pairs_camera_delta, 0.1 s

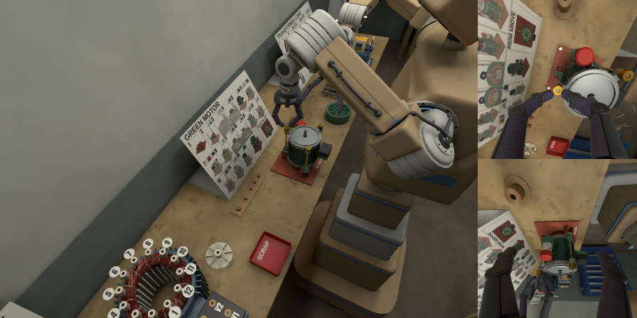R 314 -214 1048, -23 90 36, 82 38 -43, 126, tips 0 -75 146, 0 74 147. L 170 -126 981, 9 65 76, 98 8 -18, 12, tips 0 15 146, 0 -14 147. Base. Camera 862, -9 -65 -76

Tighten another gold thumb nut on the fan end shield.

R: position x=+0 y=+0 z=+0 grip=-1 thumb thumb_x=+0 thumb_y=+0 thumb_z=+0 index index_x=+0 index_y=-1 index_z=+0 | L: position x=+1 y=-2 z=-1 rotation rx=-0.3 ry=-1.3 rz=-1.5 grip=+1 thumb thumb_x=+0 thumb_y=-1 thumb_z=+0 index index_x=+0 index_y=+0 index_z=+0 | base forward=+0 left=+0 turn_left=+0.0
